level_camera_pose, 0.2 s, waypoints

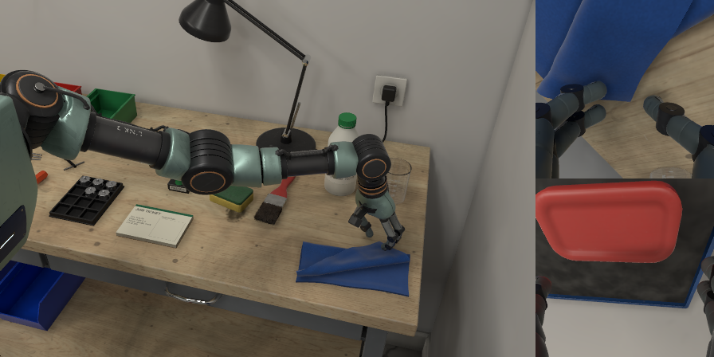R 56 674 142, 29 93 -23, 29 15 95, 126, tips 0 -75 146, 12 74 147, -12 74 147. L 257 845 898, 22 97 8, -70 10 71, 32, tips 0 25 145, 12 -24 147, -12 -24 146. Camera 877, 1 61 80, 100 -1 0
R514669285529593477529515595126t500500500i500500500m500500500 L564711475522597508430510571032t500500500i500500500m500500500

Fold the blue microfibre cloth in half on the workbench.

L565715475523597508430510571033t500500501i500499500
